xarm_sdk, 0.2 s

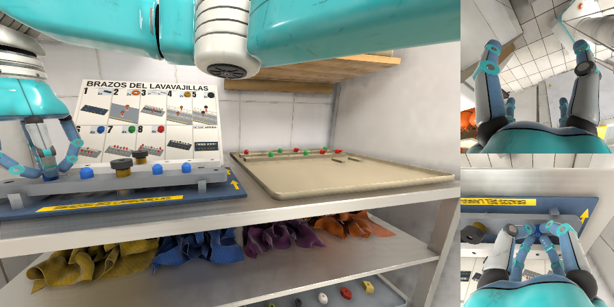R 508 53 64, 8 -6 -100, 92 38 5, 15, tips 0 -14 123, 14 0 122, 0 15 122, -14 0 123. L 296 341 126, -1 0 -100, 0 -100 0, 126, tips 0 73 123, 73 0 123, 0 -73 123, -73 0 123. Base. Head -34 12. Camera 155 -52 135, 81 -55 -20, -56 -83 0
right.set_servo_cartesian([508.2, 53.3, 64.4, 177.2, 4.6, 112.2])
right.set_gripper_position(100)
right.move_thumb(0.0, -13.7, 123.0)
right.move_index(13.8, 0.0, 122.4)
right.move_middle(0.0, 14.5, 122.5)
right.move_ring(-14.0, 0.0, 123.2)
left.set_servo_cartesian([295.7, 340.7, 126.2, 180.0, 0.3, 0.0])
left.set_gripper_position(850)
left.move_thumb(0.0, 72.7, 123.1)
left.move_index(72.8, 0.0, 123.1)
left.move_middle(0.0, -72.8, 123.1)
left.move_ring(-72.8, 0.0, 123.1)
base.move(0.0, 0.0, 0.0)
head.move(-34.3, 11.6)

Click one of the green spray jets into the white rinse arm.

right.set_servo_cartesian([507.6, 53.1, 71.9, 177.2, 4.7, 112.2])
right.set_gripper_position(210)
right.move_thumb(0.0, -23.1, 123.0)
right.move_index(23.4, 0.0, 123.5)
right.move_middle(0.0, 23.6, 123.5)
right.move_ring(-23.5, 0.0, 123.2)
left.set_servo_cartesian([295.7, 340.7, 126.1, 180.0, 0.3, 0.0])
